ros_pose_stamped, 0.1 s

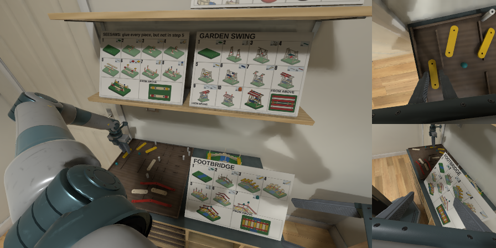R 393 -60 344, -1 71 -71, 100 1 0, 113. L 320 808 30, 12 6 -99, 46 -89 0, 29. Base. Head 42 36. Camera 119 61 742, 60 54 -59, 67 -74 0
right_pose: {position: {x: 0.3928, y: -0.0596, z: 0.3437}, orientation: {x: -0.651, y: -0.656, z: -0.268, w: 0.272}}
right_gripper: {position: 0.1126}
left_pose: {position: {x: 0.3195, y: 0.8075, z: 0.0300}, orientation: {x: -0.970, y: -0.235, z: -0.065, w: 0.017}}
left_gripper: {position: 0.0290}
base: {forward: 0.0000, left: 0.0000, turn_left: 0.000}
head: {pan: 0.732, tilt: 0.629}

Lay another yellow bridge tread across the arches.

right_pose: {position: {x: 0.3925, y: -0.0600, z: 0.3438}, orientation: {x: -0.651, y: -0.656, z: -0.268, w: 0.273}}
left_pose: {position: {x: 0.3196, y: 0.8078, z: 0.0213}, orientation: {x: -0.970, y: -0.235, z: -0.066, w: 0.018}}
base: {forward: 0.0000, left: -0.0001, turn_left: 0.000}
